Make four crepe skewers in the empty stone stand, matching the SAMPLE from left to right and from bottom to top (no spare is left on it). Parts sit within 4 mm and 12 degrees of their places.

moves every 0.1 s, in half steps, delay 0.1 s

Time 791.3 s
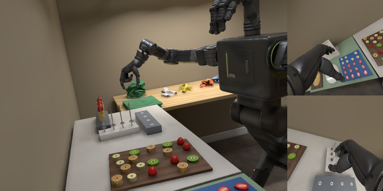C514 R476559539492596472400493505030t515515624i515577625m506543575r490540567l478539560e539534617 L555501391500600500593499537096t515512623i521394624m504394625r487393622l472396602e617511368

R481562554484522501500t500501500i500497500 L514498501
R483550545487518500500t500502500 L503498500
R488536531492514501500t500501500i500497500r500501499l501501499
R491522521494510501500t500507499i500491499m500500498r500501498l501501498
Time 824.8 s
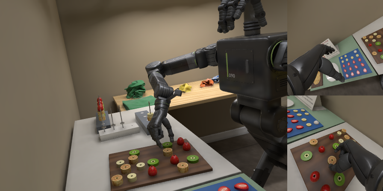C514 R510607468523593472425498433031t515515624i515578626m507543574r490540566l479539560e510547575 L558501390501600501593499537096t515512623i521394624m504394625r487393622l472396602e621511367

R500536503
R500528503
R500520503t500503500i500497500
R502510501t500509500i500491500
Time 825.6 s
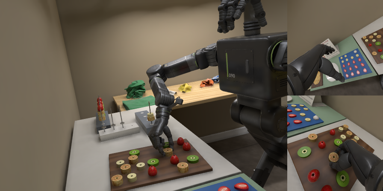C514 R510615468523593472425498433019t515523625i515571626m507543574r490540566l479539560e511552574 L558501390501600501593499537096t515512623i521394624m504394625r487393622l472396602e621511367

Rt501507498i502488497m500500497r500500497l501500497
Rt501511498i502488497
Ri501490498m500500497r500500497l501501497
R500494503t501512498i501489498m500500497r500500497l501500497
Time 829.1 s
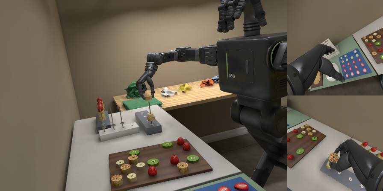C514 R496573540512593465407498463019t515522624i515568626m507545563r490543556l478542551e560533627 L558500391501600501593499537096t515512623i521394624m504394625r487393622l472396602e621511368

R498510499
R498512499t500512497
R500510500
R501508498
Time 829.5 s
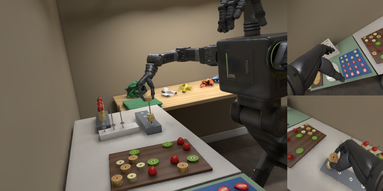C514 R496575540512593465407498463019t515522624i515568626m507545563r490543556l478542551e560533627 L558500391501600501593499537096t515512623i521394624m504394625r487393622l472396602e621511368

R501506498
hold
hold
R497516500
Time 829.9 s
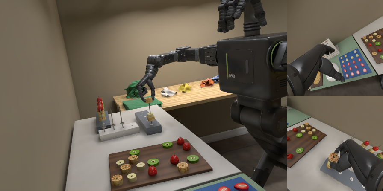C514 R497577540512593465407498463019t515523624i515568626m507545563r490543556l478542551e560533627 L558500391501600501593499537096t515512623i521394624m504394625r487393622l472396602e621511368

R496536502
R497556500
R497564500
R500552500
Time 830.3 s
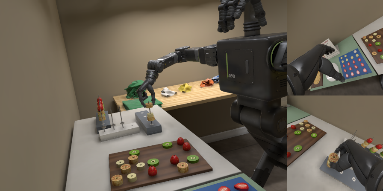C514 R496586540512593465407498463019t515523624i515568626m507545563r490543556l478542551e560533627 L558500391501600501593499537096t515512623i521394624m504394625r487393622l472396602e621511368

R500532500t500508499i501491498
R498514499t500503500i500497500
Rt500499500i500501500
R501500498t500499500i500501500
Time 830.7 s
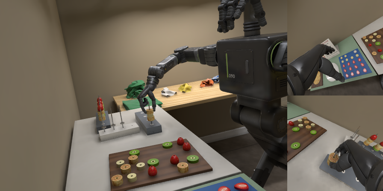C514 R496592540512593464407498463020t515522624i515569626m507545563r490543556l478542551e558533627 L558500391501600501593499537096t515512623i521394624m504394625r487393622l472396602e621511368

Rt500498500i500502500
Rt500498500i500502500
Rt500495500i500507500m500499502r500499501l500499501
Rm500499505r500499502
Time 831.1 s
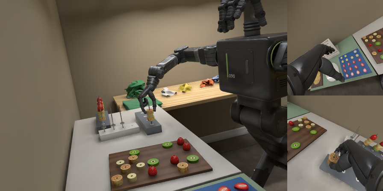C514 R496592540512593465407498463024t515519624i515572626m507545563r490543556l478542551e558533627 L558500391501600501593499537096t515512623i521394624m504394625r487393622l472396602e621511368

Rt500498500m500500506r500498506l501498505
Rm499500506r500499504l501499503
R500486500m499500506l501499505
R499464502m500499505r500498503l500499504
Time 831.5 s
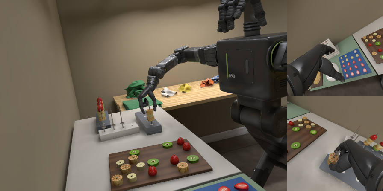C514 R496592540512593465407498463030t515516624i515577626m507544569r490541561l478540555e558533627 L558500391501600501593499537096t515512623i521394624m504394625r487393622l472396602e621511368

R490442510500508500500t500501500i500497499r500499505l500499504
R472426527500520500500t501505500i501493499m500500501
R456428542499530502500t500502500i500497500m500500501
R442446546499536502500t500502500i500499500
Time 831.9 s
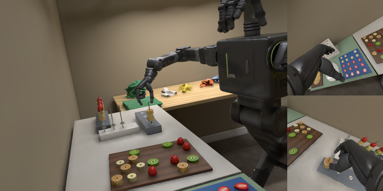C514 R492579544508593463404498472024t515519624i515573625m506544574r490540565l478539559e561532628 L558500391501600501593499537096t515512623i521394624m504394625r487393622l472396602e621511368

R432466539499538502500t500506499i500495499m500500499r500500499l501500499
R427478527499540502500t500501500i500499500m499500500r500500501l501500500
R425488516499540502500t500504500i500495500m500500499r500501500
R423494502499538502500t500499500i500502500m500500501r500500501
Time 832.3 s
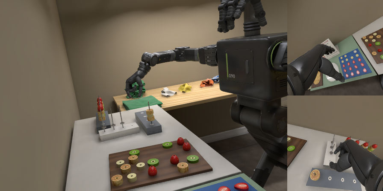C514 R479573551498592461400496497020t515522624i515571625m506543574r490540565l479539559e558532627 L558500391501600501593499537096t515512623i521394624m504394625r487393622l472396602e621511368

R428500492499536502500t500499500
R438502485499532504500e443496472
R452502484500526503500e451494472
R468500486499518502500e463496479
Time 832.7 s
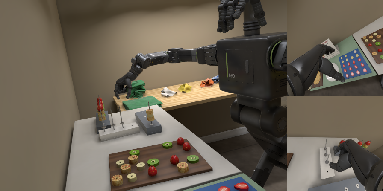C514 R462572549485591462403495526021t515522624i515572625m506543574r490540566l479539559e546532621 L557500391501600501593499537096t515512623i521394624m504394625r487393622l472396602e621511367

R482502491499512502500e475498486
hold
hold
hold
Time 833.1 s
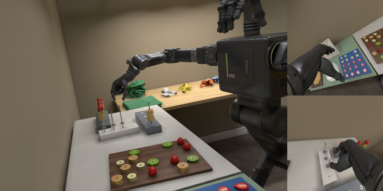C514 R458573548482591463406495533021t515521624i515572625m506543574r490540566l479539559e541532618 L557500391501600501593499537096t515512623i521394624m504394625r487393622l472396602e621511368

hold
hold
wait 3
R500512493
R500528487
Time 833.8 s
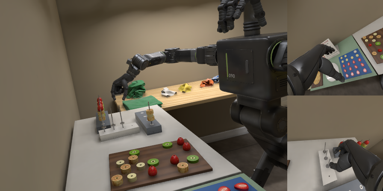C514 R458573548482591463406495533021t515521624i515572625m506543574r490540566l479539559e541532618 L558500391501600501593499537096t515512623i521394624m504394625r487393622l472396602e621511368

R499550484
R498568486
R499586492
R500594497
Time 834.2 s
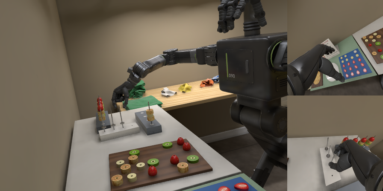C514 R458585545482591463406495532022t515521624i515572625m506543574r490540566l479539559e539533616 L558500391501600501593499537096t515512623i521394624m504394625r487393622l472396602e621511368

R500586500
R502570501
R502546501
R502526501
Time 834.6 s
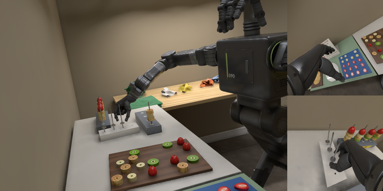C514 R458603545483591463405495532022t515521624i515572625m506543574r490540566l479539559e537537614 L557500391501600501593499537096t515512623i521394624m504394625r487393622l472396602e621511368

R502512501
hold
hold
R500498500
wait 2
Rt500505500i500496500
Rt500511500i500491500
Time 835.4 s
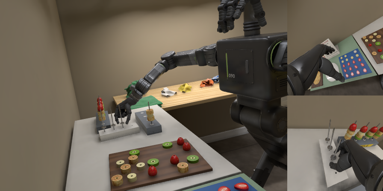C514 R458605545482591463406495532022t515521624i515573625m506543574r490540566l479539559e536538614 L558500391501600501593499537096t515512623i521394624m504394625r487393622l472396602e621511368

Rt500511500i500490500
Rt500509500i500490500
Rt500502499i500498499m500500499r500500499
Rt501506498i501494498m500500497r500500497l500500498
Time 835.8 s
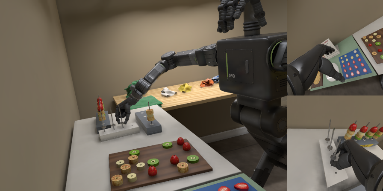C514 R458605545482591463406495532009t515530625i515565626m506543574r490540566l479539559e536538614 L558500391501600501593499537096t515512623i521394624m504394625r487393622l472396602e621511368

Rt501510497i502491497
Ri501492497m500500497r500500497l501500497
Rt501511497i501489497m500500497r500500497
Rm500500497r500500497l501501497
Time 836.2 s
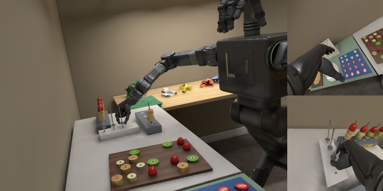C514 R458605545482591463406495532009t515530624i516564625m506544571r490540563l479539557e536538614 L557500391501600501593499537096t515512623i521394624m504394625r487393622l472396602e621511368

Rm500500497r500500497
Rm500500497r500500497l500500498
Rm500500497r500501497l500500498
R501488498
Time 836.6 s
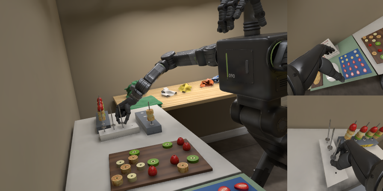C514 R458605545482591463406495532008t515531624i515564625m506544567r491540560l479540554e536538614 L558500391501600501593499537096t515512623i521394624m504394625r487393622l472396602e621511368

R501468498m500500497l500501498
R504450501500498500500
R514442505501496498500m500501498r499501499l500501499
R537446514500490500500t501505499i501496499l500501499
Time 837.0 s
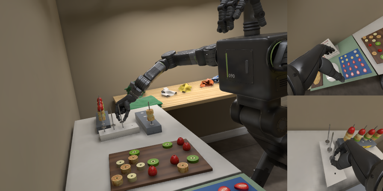C514 R458600545482591463405495532000t516537623i516557623m507544564r491541557l479540552e537537615 L557500391501600501593499537096t515512623i521394624m504394625r487393622l472396602e621511368

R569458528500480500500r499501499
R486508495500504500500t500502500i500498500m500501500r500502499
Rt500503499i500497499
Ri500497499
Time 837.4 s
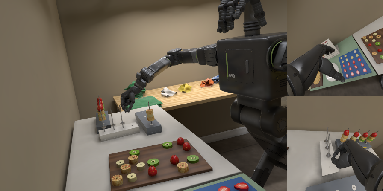C514 R464593548483591463404494528000t516541622i517554623m507545563r490542556l478541551e543535619 L558500391501600501593499537096t515512623i521394624m504394625r487393622l472396602e621511367

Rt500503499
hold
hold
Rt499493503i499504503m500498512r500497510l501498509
